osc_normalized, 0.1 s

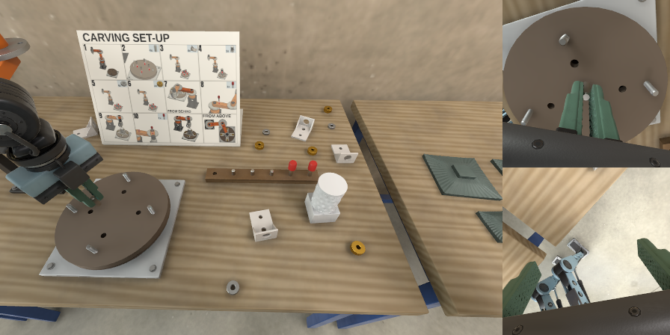R 252 -482 204, -1 0 -100, -58 -82 0, 110. L 448 322 92, 1 -1 -100, 87 -50 1, 9. Base. Head 0 50. Camera 209 0 472, 64 0 -77, 0 -100 0

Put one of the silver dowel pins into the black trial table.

[0.000, 0.000, 0.000, 0.000, 0.000, 0.000, -1.00, -0.017, 0.033, -0.012, 0.000, 0.000, 0.000, 1.00, 0.000, 0.000, 0.000, 0.000, 0.000]
